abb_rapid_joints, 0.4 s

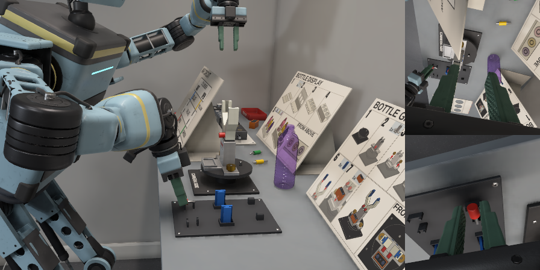R joints 108 59 -96 135 62 -76 67, 417 -217 35, 30 7 -95, -22 98 0, 19. L joints 133 45 -69 89 114 -103 -24, 501 212 364, 7 -37 -93, 98 19 0, 33. Torso joints 417. Base. Camera 527 -1025 425, -8 96 -28, 100 9 3
T_ROB_R: MoveAbsJ [108.2,58.9,-96.3,134.8,61.7,-76.3,67.0], vmax, fine, tool0;
T_ROB_R: g_MoveTo 19.4;
T_ROB_L: MoveAbsJ [132.6,44.9,-69.0,89.2,114.3,-102.9,-24.4], vmax, fine, tool0;
T_ROB_L: g_MoveTo 33.5;
Set_torso [417.5];
Set_base [0.0,0.0,0.0];

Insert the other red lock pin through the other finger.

T_ROB_R: MoveAbsJ [107.7,58.7,-96.5,134.4,61.1,-75.9,67.0], vmax, fine, tool0;
T_ROB_R: g_MoveTo 14.6;
Set_base [0.1,0.1,0.0];
